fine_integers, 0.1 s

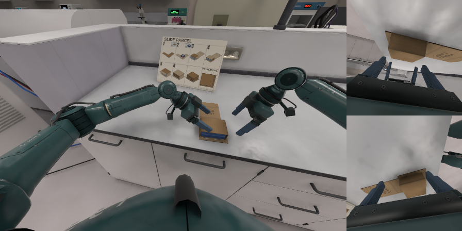R 466 -231 960, 4 35 -93, -99 16 1, 110. L 463 -107 967, -6 -81 -59, 100 -8 0, 94. Base. Camera 112 7 1302, 73 6 -68, 8 -100 0
46630,-23084,95976,-18454,21733,3557,10981,46347,-10741,96668,17277,15963,-8795,9401,0,0,0

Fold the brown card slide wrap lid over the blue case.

47734,-22969,96362,-17196,22981,3363,10981,47295,-8957,96709,16966,16046,-8752,5478,0,1,0
